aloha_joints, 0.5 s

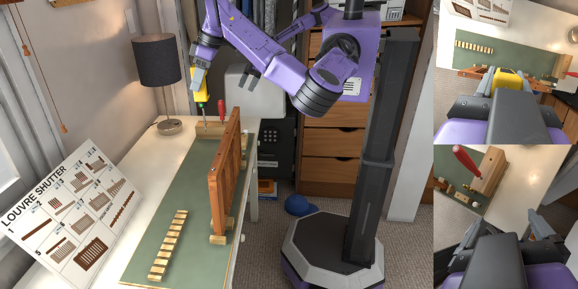R joints 106 64 52 108 -63 -37 -9, 532 -209 202, 32 50 -81, 76 -64 -9, 94. L joints 135 93 75 116 -49 -124 80, 439 455 456, 38 10 -92, 26 -97 0, 46. Torso joints 842. Base. Camera 5 1208 746, 40 -77 -50, -91 -41 -9
[2.354, 1.621, 1.315, 2.021, -0.862, -2.168, 1.391, 0.49, 1.859, 1.110, 0.907, 1.885, -1.104, -0.640, -0.154, 1.00, 0.842, 0.000, 0.000, 0.000]

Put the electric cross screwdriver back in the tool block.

[2.239, 1.264, 1.209, 1.997, -1.038, -1.822, 1.530, 0.38, 1.858, 1.112, 0.908, 1.885, -1.102, -0.640, -0.157, 1.00, 0.842, 0.000, 0.000, 0.000]
